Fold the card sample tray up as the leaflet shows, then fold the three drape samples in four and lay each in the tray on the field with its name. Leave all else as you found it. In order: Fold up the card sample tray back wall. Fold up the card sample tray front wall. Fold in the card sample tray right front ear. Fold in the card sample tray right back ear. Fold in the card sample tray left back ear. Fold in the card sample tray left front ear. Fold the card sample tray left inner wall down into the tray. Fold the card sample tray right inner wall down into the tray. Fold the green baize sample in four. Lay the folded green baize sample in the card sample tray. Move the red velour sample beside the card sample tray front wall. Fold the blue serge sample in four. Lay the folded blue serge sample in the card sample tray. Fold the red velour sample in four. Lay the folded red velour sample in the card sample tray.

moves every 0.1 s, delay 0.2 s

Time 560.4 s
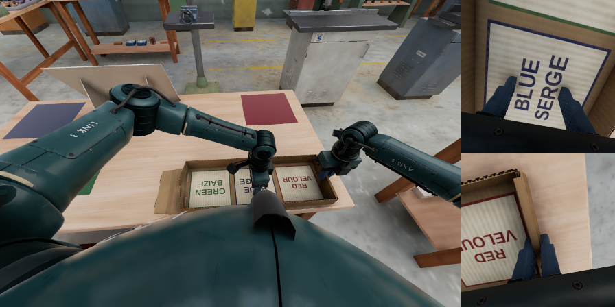C552 R583642326499600501600501507009e618573261 L522644320499600501494499600060e452560317 E510552

R501499501
hold
hold
hold
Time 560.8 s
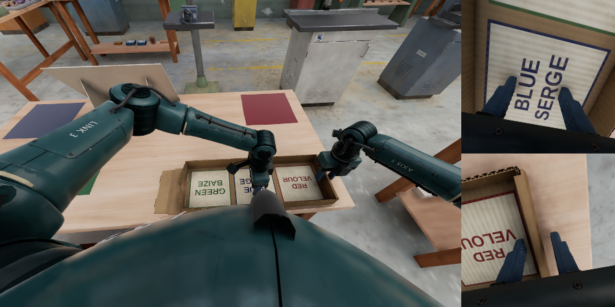C552 R583642325500600500600500507036e618573260 L521644320499600501494499600060e452560317 E510552

R500490501
R499479501
R499474501
R498477500
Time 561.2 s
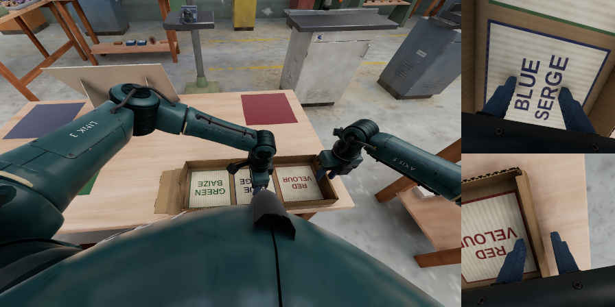C552 R583639325500600500600500507036e618573260 L521644320499600501494499600060e452560317 E510552

R499486500e503491502
R500495501
hold
hold
